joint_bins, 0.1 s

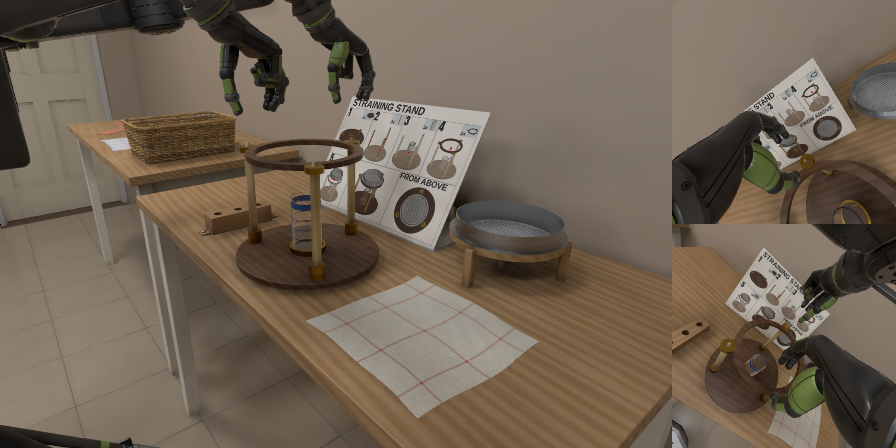R joints 105 41 -89 130 68 -87 82, 416 -94 306, 2 -2 -100, 99 12 2, 45, tips 15 17 124, 24 77 125, 7 76 125, -10 40 66, -21 39 59. L joints 97 -5 -86 55 59 -81 68, 626 -72 307, 2 -2 -100, -99 -12 -1, 53, tips 15 -13 124, 24 -81 126, 6 -81 125, -10 -40 66, -21 -39 59. Torso joints 444. Base. Camera 99 -772 395, 53 76 -38, 82 -58 -1

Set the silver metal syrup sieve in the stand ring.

128 128 128 128 128 128 128 119 128 128 128 128 128 128 128 128 128 128 128 128 128 128 128 128 128 128 128 128 128 128 139 128 128 128 128 128 128 128 128 128 128 128 128 128 128 128 128 131 119 128
